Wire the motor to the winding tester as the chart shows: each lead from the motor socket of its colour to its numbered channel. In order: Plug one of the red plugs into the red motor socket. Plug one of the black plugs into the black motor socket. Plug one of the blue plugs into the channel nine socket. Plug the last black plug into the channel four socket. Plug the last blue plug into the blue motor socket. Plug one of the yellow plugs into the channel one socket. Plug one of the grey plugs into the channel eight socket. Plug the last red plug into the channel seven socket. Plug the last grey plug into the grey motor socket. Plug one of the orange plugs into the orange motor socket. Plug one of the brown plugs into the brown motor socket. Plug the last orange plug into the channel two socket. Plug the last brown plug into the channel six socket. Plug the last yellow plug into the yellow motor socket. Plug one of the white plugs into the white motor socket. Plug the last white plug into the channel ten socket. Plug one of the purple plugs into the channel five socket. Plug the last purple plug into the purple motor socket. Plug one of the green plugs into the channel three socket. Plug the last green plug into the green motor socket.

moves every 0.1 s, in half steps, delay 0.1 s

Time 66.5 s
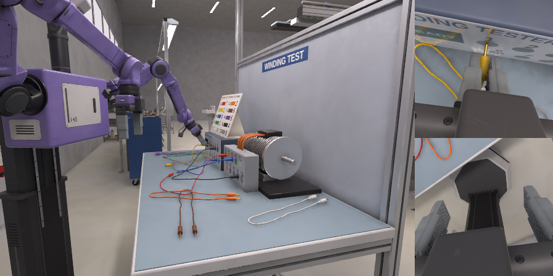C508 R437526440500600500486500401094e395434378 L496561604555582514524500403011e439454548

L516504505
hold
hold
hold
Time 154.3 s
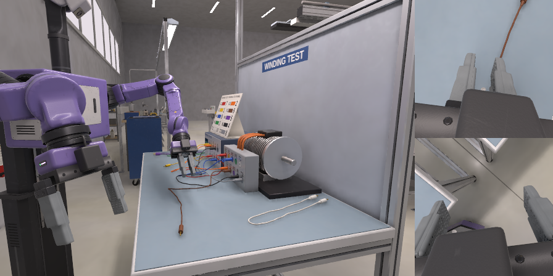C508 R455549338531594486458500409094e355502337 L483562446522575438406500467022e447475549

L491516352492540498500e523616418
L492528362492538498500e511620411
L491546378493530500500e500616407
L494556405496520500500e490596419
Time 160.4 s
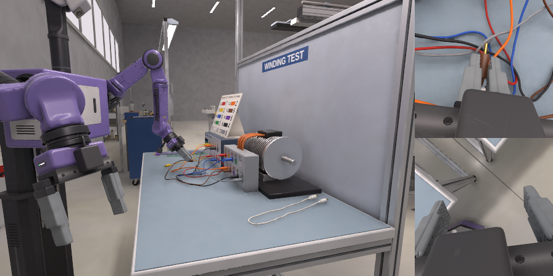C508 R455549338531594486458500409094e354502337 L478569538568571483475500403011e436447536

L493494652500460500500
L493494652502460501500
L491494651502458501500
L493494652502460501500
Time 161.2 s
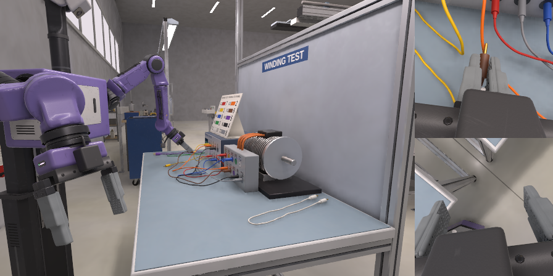C508 R455549338531594486458500409094e354502337 L476568588569571513520499402011e432448555

L574544544502492501500
L584524527
L576508520
R500500500 L557500513
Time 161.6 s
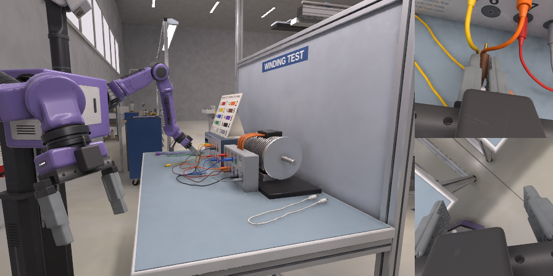C508 R455549338531594486458500409094e354502337 L487575596568571517525500403011e436457559

L533498508
hold
hold
hold
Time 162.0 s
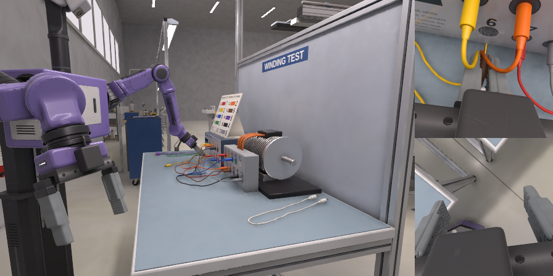C508 R455549338531594486458500409094e355502337 L492575597568571518525500403011e437459560

hold
hold
hold
L476500497
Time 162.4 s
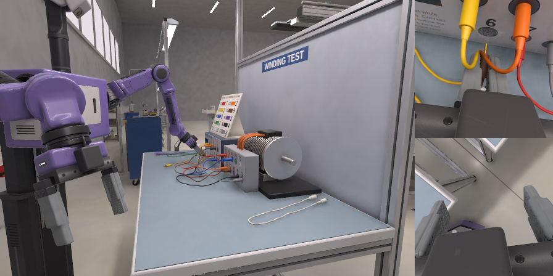C508 R455549338531594486458500409094e355502337 L493575597568571518525500403011e437459560

L455500494
L442500491
L447500491
L465500496
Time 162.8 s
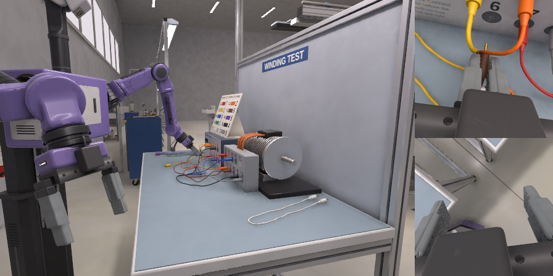C508 R455549338531594486458500409094e355502337 L486575596568571518525500403011e436457560

hold
hold
L500502500
hold
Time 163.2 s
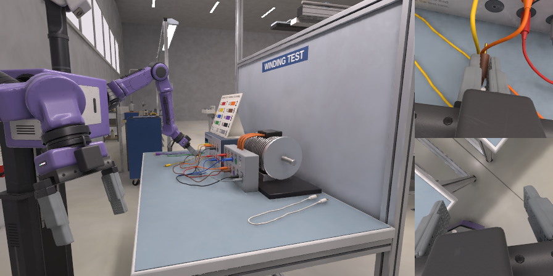C508 R455549338531594486458500409094e355502337 L483575596568571517525500403011e436457560

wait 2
L480492498
L462486493
L453482493
L457484493
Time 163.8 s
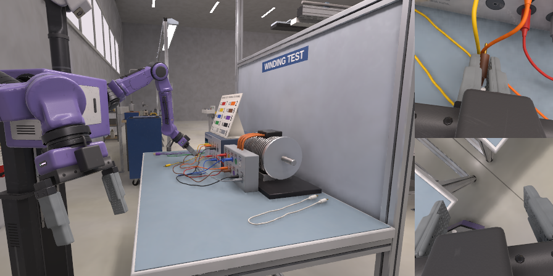C508 R455549338531594486458500409094e355502337 L480574595568571517525500403011e435456560

L473490495
hold
hold
hold
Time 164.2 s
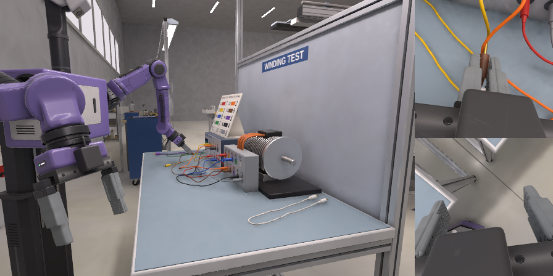C508 R455549338531594486458500409094e355502337 L475572594568571518525500403011e434453559

hold
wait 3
L497500501
hold
hold
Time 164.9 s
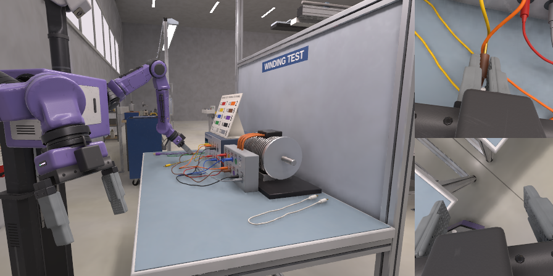C508 R455549338531594486458500409094e355502337 L475572594568571517525500403011e434453559

hold
hold
L500500504500512500500
L499500509501524498500
L496500514501538498500
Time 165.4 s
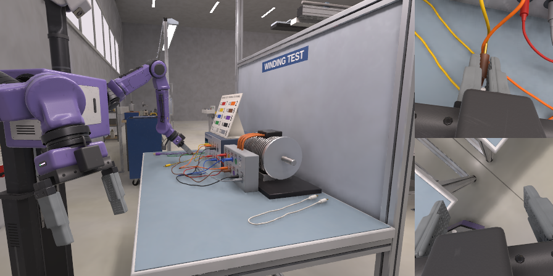C508 R455549338531594486458500409094e355502337 L474572594569571516522500402011e433453560

L493502515500546500500
L492504516500550500500
L492504516500550500500
L491504515500550500500
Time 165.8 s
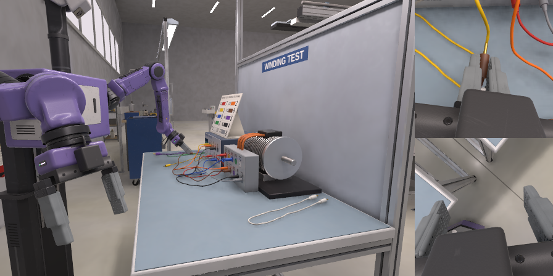C508 R455549338531594486458500409094e355502337 L474572597571571498496501400011e429455568

L489502519500550500500
L479504534500540500500
L471504552500528500500
L467506559499516502500
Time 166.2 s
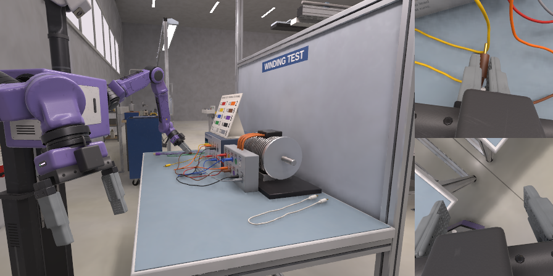C508 R455549338531594486458500409094e355502337 L472573601568571479470501405011e427459574

L470504554
L481502535500502500500
L490502517
hold
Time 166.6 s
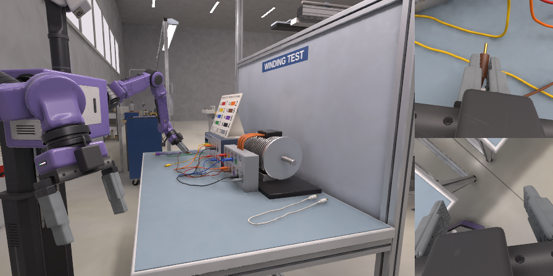C508 R455549338531594486458500409094e355502337 L467574609566571476466500406011e425463579

L499500502
hold
hold
L512502500500490500500
L526502499500478500500
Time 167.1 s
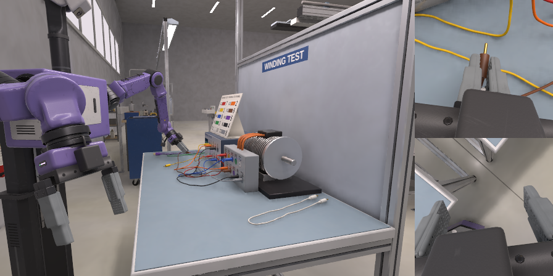C508 R455549338531594486458500409094e355502337 L467574610567571476466500406011e425463579

L542504497500466500500e510490483
L549504497500458500500
L554504495500454500500
L558504497500454500500
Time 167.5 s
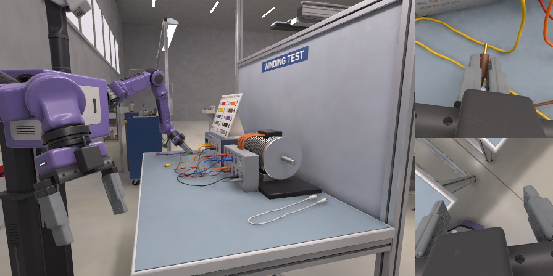C508 R455549338531594486458500409094e355502337 L474574609570570489485500401011e426462577

L564502494500454500500
L569502490500454500500
L569500483500456500500
L562500474502462501500
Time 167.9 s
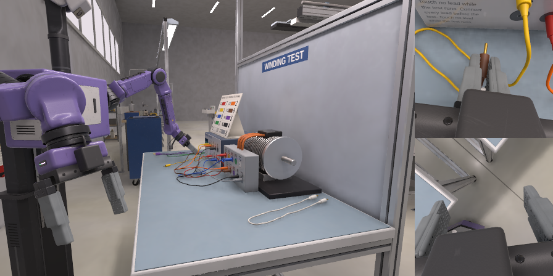C508 R455549338531594486458500409094e355502337 L484575608571570508511500401011e431461571

L546500462
L528500454500488500500
L515500451
L508500456
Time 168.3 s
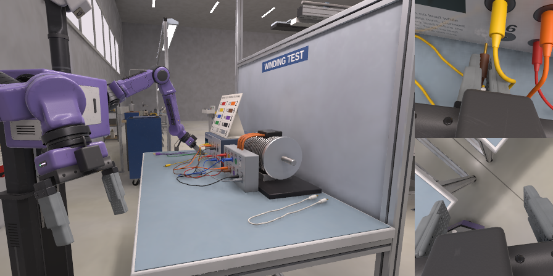C508 R455549338531594486458500409094e355502337 L492575602569571518525500403011e437461562

L504500470
hold
L501500494
hold
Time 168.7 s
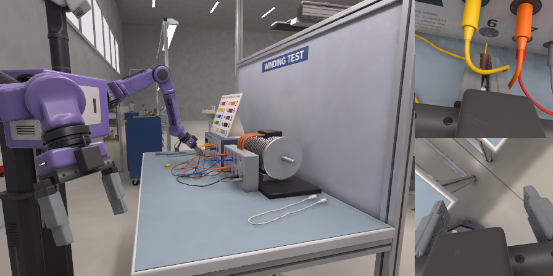C508 R455549338531594486458500409094e355502337 L493575597569570518525500403011e439460558

hold
hold
L508498502499500502500
L514498504
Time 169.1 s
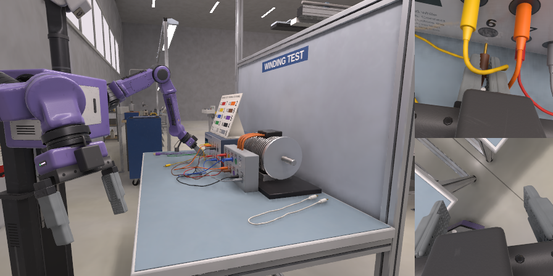C508 R455549338531594486458500409094e355502337 L493575597569570518525500403011e439460557

L520498505
L522500506
L524500507
L525500506
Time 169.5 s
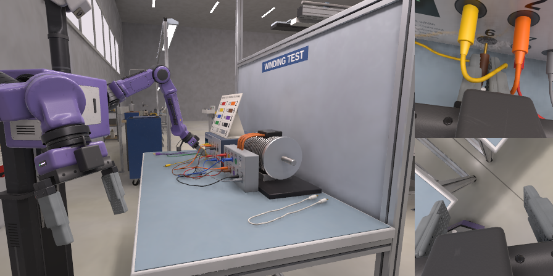C508 R455549338531594486458500409094e355502337 L496575598568571517525500403011e438460558

L526498507
L528498508
L532498510501500498500
L530498509
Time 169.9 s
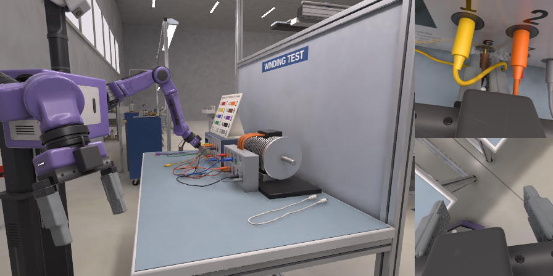C508 R455549338531594486458500409094e355502337 L499575599568572517525500403011e439461559

L527498509
L525498508
hold
hold
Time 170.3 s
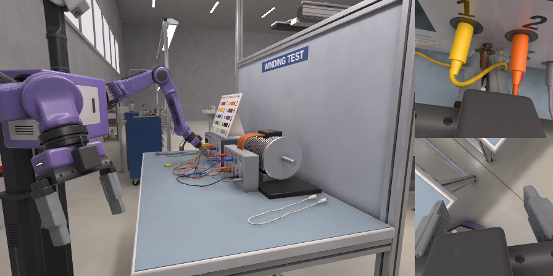C508 R454549337531594486458501409094e355502337 L499575599567572518525500403011e439462559

L524498507500500496510
L517498506499500497508
hold
hold
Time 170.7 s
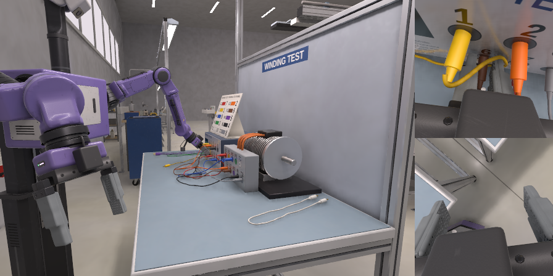C508 R455549337531594486458500409094e355502337 L501575599569570518526500403018e440462558

L505498503500502500500
L494498499502502497500
L485498498503502495500
L481498496501502494500
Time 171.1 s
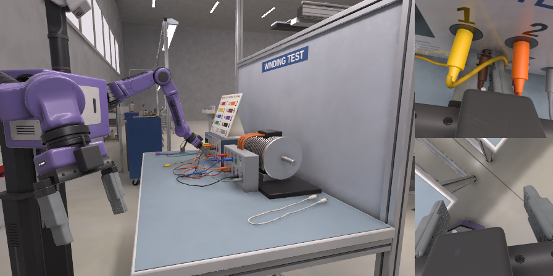C508 R455549338531594486458500409094e355502337 L501575599570569518525500403018e440463558

R500500500 L480498498
L486498501502500497500
L492500502501500498500
hold
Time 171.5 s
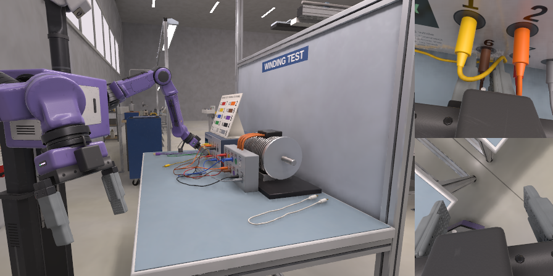C508 R455549338531594486458500409094e355502337 L498575599572567519525500403019e440462558

hold
L501500498
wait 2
L501500498
L502500497
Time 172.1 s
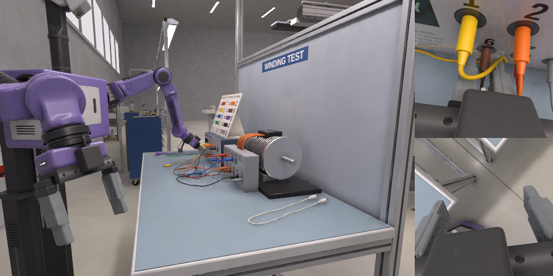C508 R455549338531594486458500409094e355502337 L498575599572567519525500403019e440462557

hold
hold
hold
L500500500500500500481
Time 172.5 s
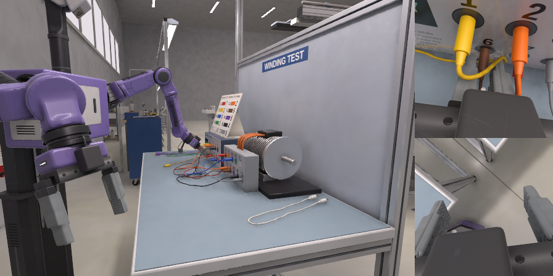C508 R455549338531594486458500409094e355502337 L498575599572567519525500403019e440462557

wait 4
L498500499
hold
L504502500
R498500499 L511500502
L517500503
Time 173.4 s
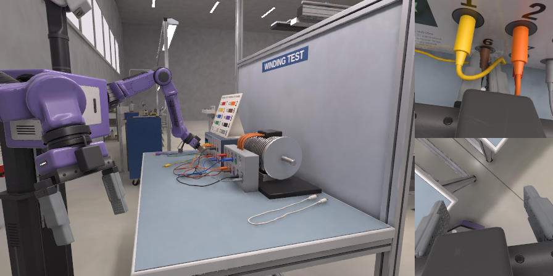C508 R455549338531594486458500409094e355502337 L498575599572567519525500403011e440463557

L522500506
L522500506499500497500
L522500506
hold
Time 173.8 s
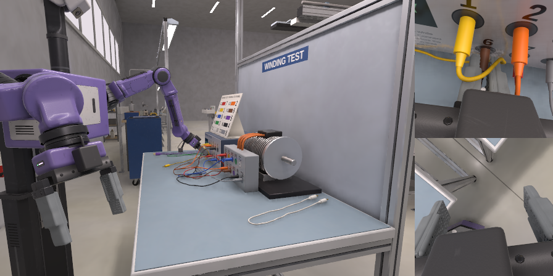C508 R454549337531594486458500409094e355502337 L498575599571568518525500403011e440463558

hold
L514500504
L506500501500500496500
L500500500
L494500499
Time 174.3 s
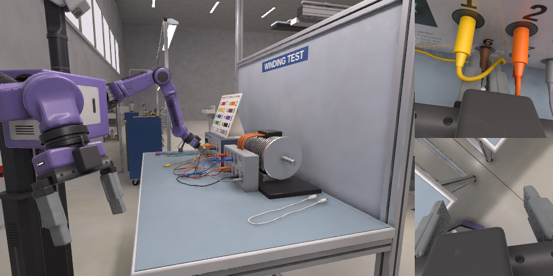C508 R455549338531594486458500409094e354502337 L498575599571568518525500403011e440463558

hold
hold
R500500500 L494500499
hold
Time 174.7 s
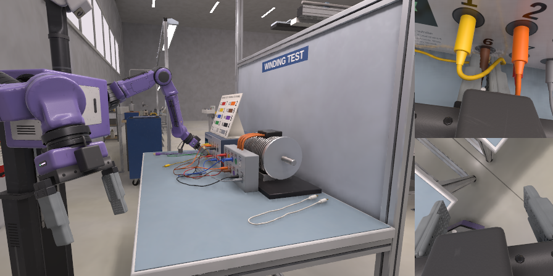C508 R455549338531594486458500409094e354502337 L498575599572567519525500403011e440463557

hold
hold
L494500499499500502511
hold
hold
